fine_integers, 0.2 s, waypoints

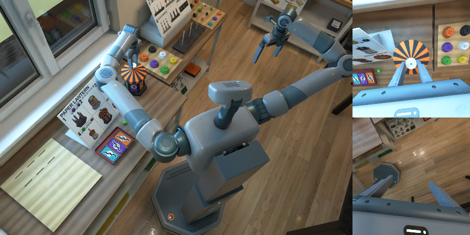R 360 -484 475, 0 0 -100, 0 -100 0, 128. L 749 147 241, 0 0 -100, 58 -82 0, 39. Base. Camera -291 456 1490, 42 -28 -87, -41 -91 9
36035,-48378,47506,-31392,-14,35,12800,74931,14679,24135,-29908,-9489,0,3907,0,0,0

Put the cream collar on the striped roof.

36037,-48396,47498,-31402,-14,18,12800,74806,14976,23935,-30481,-9672,-379,2933,3,-9,-2
